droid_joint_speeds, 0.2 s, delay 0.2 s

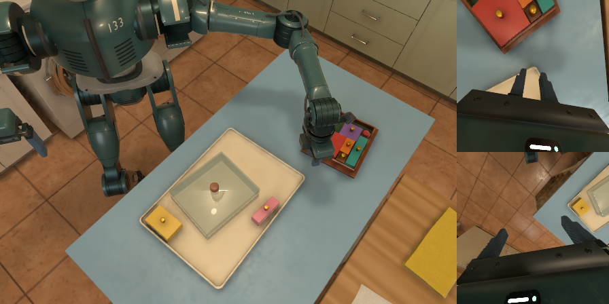R joints 106 42 -73 99 -72 115 -117, 420 -190 1129, 0 0 -100, 0 100 0, 110. L joints 79 71 -77 80 -100 93 95, 471 509 915, 1 11 -99, 100 -7 0, 27. Torso joints 355. Base. Camera 876 150 1737, -50 14 -86, 25 97 1

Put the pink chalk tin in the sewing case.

[0.00, 0.00, 0.00, 0.00, 0.00, 0.00, 0.00, 0.00, 0.04, -0.61, -0.04, -0.13, -0.19, 0.16, 0.52, 0.75, 0.000, 0.000, 0.000, 0.00]
